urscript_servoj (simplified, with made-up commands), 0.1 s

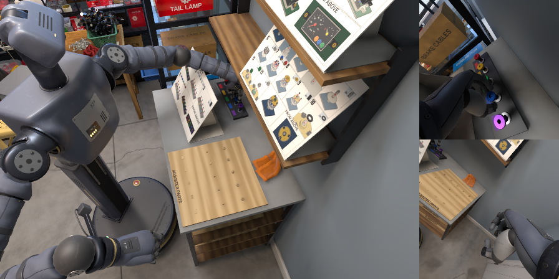R joints 36 77 -19 122 92 -74 -2, 441 -300 352, 0 0 -100, 76 65 0, 11, tips 17 28 107, 17 66 108, 6 43 74, -10 40 66, -21 39 60. L joints 48 56 -58 56 50 -91 127, 481 605 68, 9 -11 -99, 61 -78 14, 30, tips 15 -24 124, 24 -69 125, 6 -69 125, -10 -40 66, -22 -40 59. Torso joints 789. Base. Camera 661 -401 1082, -19 55 -81, 95 31 -1
right: servoj([0.6361, 1.3439, -0.3317, 2.1336, 1.6070, -1.2888, -0.0297])
right: rq_move(225)
right: set_thumb([0.017, 0.028, 0.107])
right: set_index([0.017, 0.066, 0.108])
right: set_middle([0.006, 0.043, 0.074])
right: set_ring([-0.010, 0.040, 0.066])
right: set_little([-0.021, 0.039, 0.060])
left: servoj([0.8332, 0.9847, -1.0065, 0.9726, 0.8720, -1.5847, 2.2081])
left: rq_move(176)
left: set_thumb([0.015, -0.024, 0.124])
left: set_index([0.024, -0.069, 0.125])
left: set_middle([0.006, -0.069, 0.125])
left: set_ring([-0.010, -0.040, 0.066])
left: set_little([-0.022, -0.040, 0.059])
set_torso([0.789])
set_base([0.000, 0.000, 0.0000])

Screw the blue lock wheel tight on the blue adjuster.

right: servoj([0.6350, 1.3453, -0.3308, 2.1345, 1.6080, -1.2877, -0.0295])
right: rq_move(224)
right: set_middle([0.006, 0.043, 0.073])
right: set_little([-0.021, 0.039, 0.059])
left: servoj([0.8282, 0.9925, -1.0073, 0.9868, 0.8716, -1.5787, 2.1997])
left: rq_move(191)
left: set_thumb([0.015, -0.029, 0.124])
left: set_index([0.024, -0.065, 0.125])
left: set_middle([0.006, -0.064, 0.125])
left: set_little([-0.021, -0.040, 0.059])
set_base([0.000, 0.000, -0.0002])
